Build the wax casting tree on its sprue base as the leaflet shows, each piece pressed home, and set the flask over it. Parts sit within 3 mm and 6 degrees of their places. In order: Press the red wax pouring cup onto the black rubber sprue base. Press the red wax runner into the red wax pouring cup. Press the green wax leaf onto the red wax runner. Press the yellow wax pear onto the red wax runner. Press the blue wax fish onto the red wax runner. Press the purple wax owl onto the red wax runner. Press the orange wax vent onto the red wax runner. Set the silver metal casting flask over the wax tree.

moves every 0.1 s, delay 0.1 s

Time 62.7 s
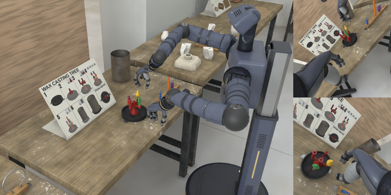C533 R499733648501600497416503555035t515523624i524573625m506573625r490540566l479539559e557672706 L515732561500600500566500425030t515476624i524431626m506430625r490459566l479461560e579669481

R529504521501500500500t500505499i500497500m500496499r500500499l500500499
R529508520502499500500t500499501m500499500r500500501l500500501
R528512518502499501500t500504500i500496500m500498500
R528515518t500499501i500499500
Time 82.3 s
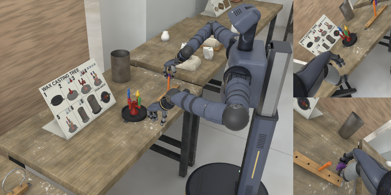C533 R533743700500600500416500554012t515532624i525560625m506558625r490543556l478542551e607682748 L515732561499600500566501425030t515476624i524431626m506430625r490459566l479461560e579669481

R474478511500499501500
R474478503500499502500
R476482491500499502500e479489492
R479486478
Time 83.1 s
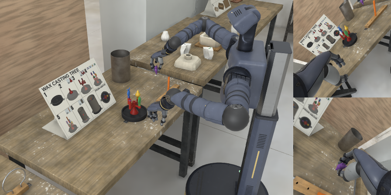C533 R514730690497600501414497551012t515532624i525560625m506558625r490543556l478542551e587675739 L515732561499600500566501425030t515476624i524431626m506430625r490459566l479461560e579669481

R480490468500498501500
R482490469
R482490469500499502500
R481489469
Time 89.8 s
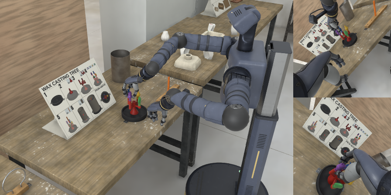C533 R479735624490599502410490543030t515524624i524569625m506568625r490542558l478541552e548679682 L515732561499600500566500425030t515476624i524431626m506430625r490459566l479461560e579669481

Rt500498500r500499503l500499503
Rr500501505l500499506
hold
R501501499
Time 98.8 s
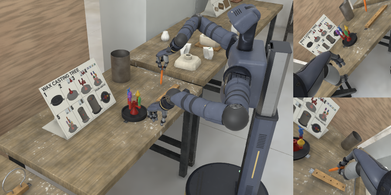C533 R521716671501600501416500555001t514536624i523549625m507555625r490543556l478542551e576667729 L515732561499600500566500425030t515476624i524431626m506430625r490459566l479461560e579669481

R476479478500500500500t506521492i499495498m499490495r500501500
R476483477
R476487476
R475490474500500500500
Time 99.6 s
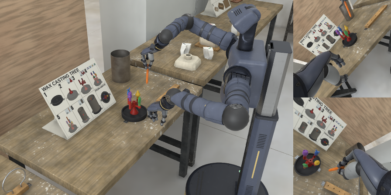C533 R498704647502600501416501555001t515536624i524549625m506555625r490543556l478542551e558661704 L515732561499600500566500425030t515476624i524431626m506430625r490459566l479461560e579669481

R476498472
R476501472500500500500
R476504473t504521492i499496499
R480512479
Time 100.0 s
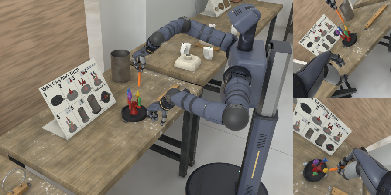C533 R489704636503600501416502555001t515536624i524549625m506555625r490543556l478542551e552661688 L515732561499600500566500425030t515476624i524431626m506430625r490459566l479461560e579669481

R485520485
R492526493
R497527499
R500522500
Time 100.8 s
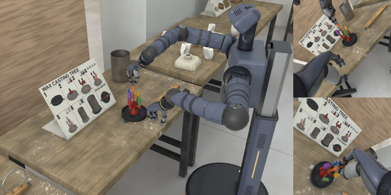C533 R483720631502600501416501555000t516537624i525550626m506555625r490543556l478542551e549669684 L515732561499600500566501425030t515476624i524431626m506430625r490459566l479461560e579669481

hold
R500501500501500500500
R501503500502500500500
R501503500502500500500t502519492m499490494
R501503500502500500500
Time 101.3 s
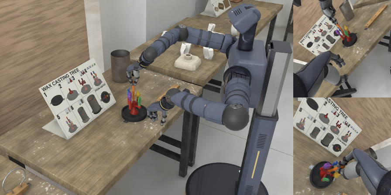C533 R483720631502600503416500555000t516537624i525550626m506555625r490543556l478542551e549669683 L515732561499600500566501425030t515476624i524431626m506430625r490459566l479461560e579669481

R501504501502500500500
R501504501502500500500
R501502500
hold
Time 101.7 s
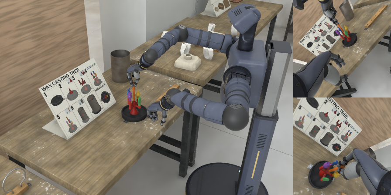C533 R484722631502600506416499555000t516538624i525550626m506555625r490543556l478542551e549669682 L515732561499600500566500425030t515476624i524431626m506430625r490459566l479461560e579669481

hold
hold
R500500499t501519493
hold
hold
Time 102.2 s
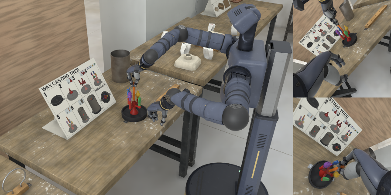C533 R484722630502600506416499555000t516538624i525550626m506555625r490543556l478542551e549669682 L515732561499600500566501425030t515476624i524431626m506430625r490459566l479461560e579669481

R501501500
R501502500t501516494i498497499m499490495
R500503500t500513495i499498499m499492495
R500503500m500492496
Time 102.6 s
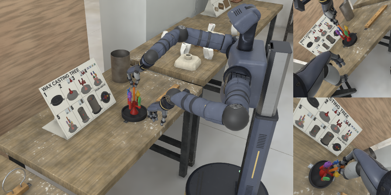C533 R484723630502600506416499555000t516538624i524551626m505555625r490543556l478542551e549670682 L515732561499600500566501425030t515476624i524431626m506430625r490459566l479461560e579669481

R501504500i499497499
R500505500t501516494m500492496
R499506500500500500500t501518493m499491495
R500508500t501519493i498496499m499489495
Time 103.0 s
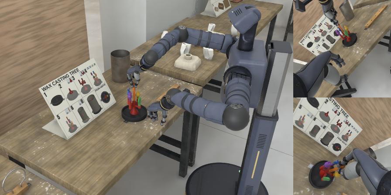C533 R484723630501600506416498555000t515537624i524550626m506555625r490543556l478542551e549670682 L516732561499600500566501425030t515476624i524431626m506430625r490459566l479461560e579669481

R500509501
R500509501
R500510501
hold
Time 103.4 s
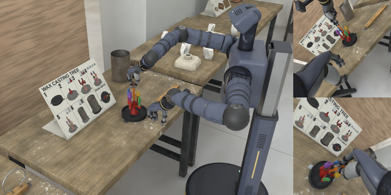C533 R484723630501600506416497555000t515539623i524551626m505556625r490543556l478542551e549670682 L516732561499600500566501425030t515476624i524431626m506430625r490459566l479461560e579669481

hold
R501510501
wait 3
R500507500
R500504501
R500501501
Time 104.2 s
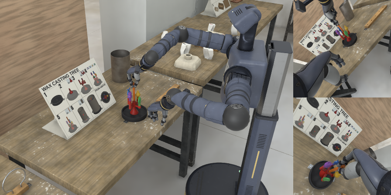C533 R484723630501600506416498555000t515539623i524551626m505556625r490543556l478542551e549670682 L516732561499600500566501425030t515476624i524431626m506430625r490459566l479461560e579669481

R500499501t501516494i498494498m500488494
R500498500
R500497500t500513495m500489494
R500497500t500511496i499496498m500490495
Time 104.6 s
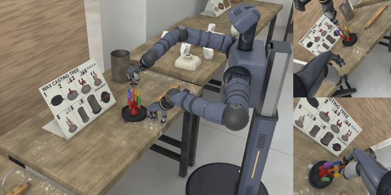C533 R484722631502600506416498555000t515539624i524551626m505556625r490543556l478542551e549669682 L515732561499600500566500425030t515476624i524431626m506430625r490459566l479461560e579669481

hold
Ri499497499
Rt500513496i500499500m500491496
hold
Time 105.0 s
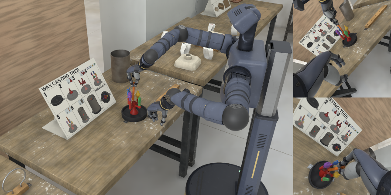C533 R484722631502600506416498555000t515538624i524550626m505555625r490543556l478542551e549669682 L515732561499600500566501425030t515476624i524431626m506430625r490459566l479461560e579669481

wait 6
Rt499511496i499497499m500490495
hold
hold
hold
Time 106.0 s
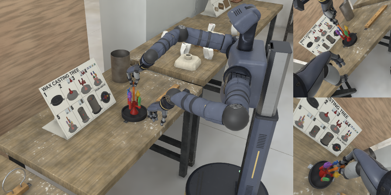C533 R484722631502600506416498555000t515538624i525551626m505556625r490543556l478542551e549669682 L515732561499600500566501425030t515476624i524431626m506430625r490459566l479461560e579669481

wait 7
R501501501
hold
R500501501
R500501501
hold
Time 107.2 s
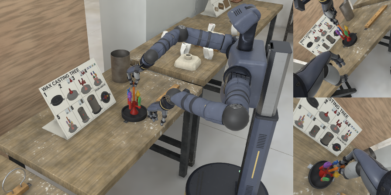C533 R484722631502600506416498555000t515538624i525551626m505556625r490543556l478542551e549669682 L515732561499600500566501425030t515476624i524431626m506430625r490459566l479461560e579669481

hold
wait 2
R500501500i498496498m501490494
R500502500
R500503500
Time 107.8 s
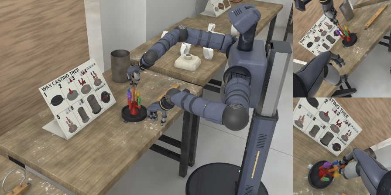C533 R484723631502600506416498555000t515538624i524549625m507556625r490543556l478542551e549670682 L515732561499600500566501425030t515476624i524431626m506430625r490459566l479461560e579669481

R500503500t498511496i500499500
hold
hold
hold
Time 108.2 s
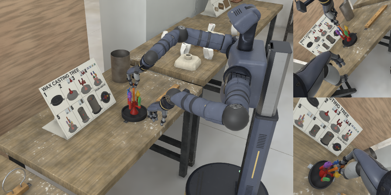C533 R484724631502600506416498555000t515538624i524549625m507557625r490543556l478542551e549670682 L515732561499600500566501425030t515476624i524431626m506430625r490459566l479461560e579669481

R501501500t498506498i499497498m499493497
R501501499501500501500
R501502499502500501500t498508498i499498499m498492497
R501502498t499510497i499497499m499491496
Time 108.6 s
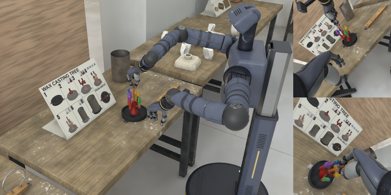C533 R484724631501600507416497555000t514537624i524548624m507556625r490543556l478542551e548670682 L515732561499600500566500425030t515476624i524431626m506430625r490459566l479461560e579669481

R501502499t500512496i498496499m499490495
R501502500
R500503500
R500503500t500512496
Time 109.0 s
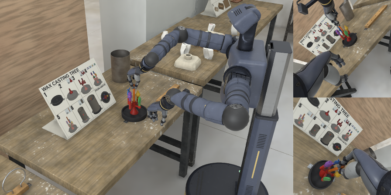C533 R484725630501600508416496555000t514538624i523548625m506556625r490543556l478542551e548670681 L515732561499600500566501425030t515476624i524431626m506430625r490459566l479461560e579669481

R500503500501500500500t501514495i499495498m499489495
R500504500t501516494i498494497m499488494
Rt501518493i498493497
Rm499488494
hold
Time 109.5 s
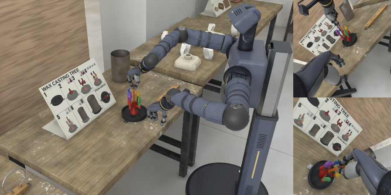C533 R484725630500600508416496555000t514538624i523548625m506556625r490543556l478542551e548671681 L515732561499600500566501425030t515476624i524431626m506430625r490459566l479461560e579669481

hold
R500502500
R500500500
R500498500
R500497500t502513495i499496498m500489494
Rt501511496i499497499m500490495
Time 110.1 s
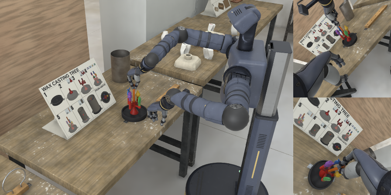C533 R484725630501600508416496555000t514539624i523545624m505556625r490543556l478542551e548670681 L515732561500600500566500425030t515476624i524431626m506430625r490459566l479461560e579669481

Rt501512496m500489495
Rt501514495m500488494
Rt502516494i499498499
Rt502517494i499497499m501487493
hold
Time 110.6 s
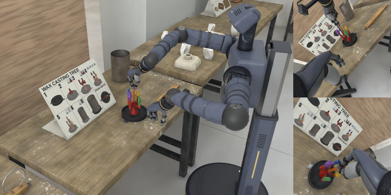C533 R484725630501600508416496555000t514539624i522545624m505556625r490543556l478542551e548670681 L515732561500600500566500425030t515476624i524431626m506430625r490459566l479461560e579669481

Rt501513496m500490495
R500499500t500504499i499499500m499495498
R500500500t499499500i499500500m499499500
Rt499497500i500504501m499501500
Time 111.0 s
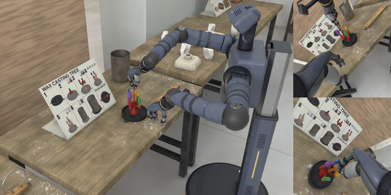C533 R484725630501600508416496555000t514538624i522545624m506557626r490543556l478542551e548670681 L515732561499600500566501425030t515476624i524431626m506430625r490459566l479461560e579669481

Rt500497500i501505501m499503500
Rt500496499i501506500m499504499
Rt501488500i501519500m500513499r500498504l500498504
Ri501528499m501514499r500499503l500499503
